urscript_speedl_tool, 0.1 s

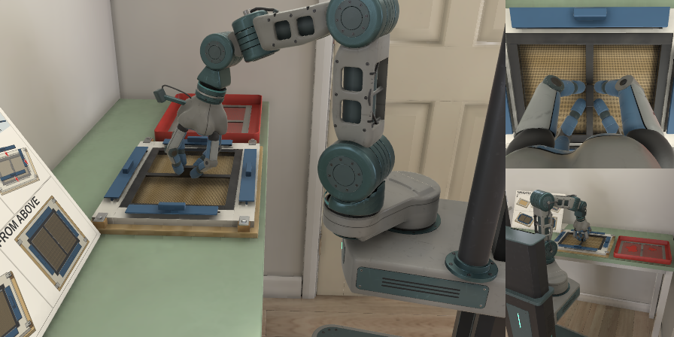R -135 458 1006, -30 95 2, 70 21 68, 29, tips 0 -25 157, 25 0 157, 0 23 156, -23 0 156. Base. Camera 487, 0 42 91, 100 -1 0

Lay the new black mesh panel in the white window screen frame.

speedl(in_tool([0.019, -0.006, -0.080, 0.00, 0.00, 0.00]), a=5)
rq_move(190)
set_thumb([0.000, 0.008, 0.010])
set_index([-0.010, 0.000, 0.010])
set_middle([0.000, 0.025, 0.008])
set_ring([-0.025, 0.000, 0.008])
set_base([0.000, 0.000, 0.00])
